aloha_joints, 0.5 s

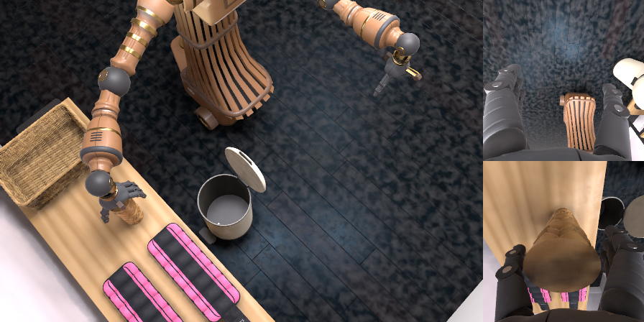R joints 26 69 47 57 -95 -130, 400 -810 876, 0 0 -100, 0 100 0, 126, tips 0 -74 145, 23 71 146, 0 72 146, -23 71 146. L joints 48 0 54 0 -102 90, 700 236 790, 0 0 -100, 0 -100 0, 126, tips 0 76 145, 23 -74 147, 0 -74 147, -23 -74 147. Torso joints 686. Camera 1009 -750 2325, -29 21 -93, 69 72 -4
[0.845, -0.002, 0.934, -0.002, -1.779, 1.570, 1.00, 0.000, 0.076, 0.145, 0.023, -0.074, 0.147, 0.000, -0.074, 0.147, -0.023, -0.074, 0.147, 0.452, 1.199, 0.814, 1.000, -1.665, -2.267, 1.00, 0.000, -0.074, 0.145, 0.023, 0.071, 0.146, 0.000, 0.072, 0.146, -0.023, 0.071, 0.146, 0.686]

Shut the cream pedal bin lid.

[0.844, -0.001, 0.936, -0.001, -1.780, 1.570, 1.00, 0.000, 0.076, 0.145, 0.023, -0.074, 0.147, 0.000, -0.074, 0.147, -0.023, -0.074, 0.147, 0.451, 1.211, 0.826, 1.010, -1.676, -2.262, 1.00, 0.000, -0.073, 0.145, 0.023, 0.071, 0.147, 0.000, 0.072, 0.146, -0.023, 0.071, 0.147, 0.686]
